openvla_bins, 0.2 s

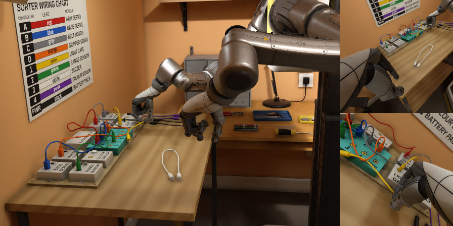R -101 37 1653, 3 96 29, -99 -1 16, 0, tips 19 44 123, 19 58 124, 7 47 69, -11 45 61. L 88 56 1000, 20 81 55, 87 11 -48, 10, tips 15 -32 134, 16 -70 135, 7 -47 80, -11 -43 71. Base. Camera 545, -4 -96 -28

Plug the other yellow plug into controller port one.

134 122 140 127 124 125 0 128 128 128 128 128 128 128 128 127 128 130 127 128 128 128 128 128 128 27 128 128 128 128 128 128 128 128 128 128 128 128 128 128 128
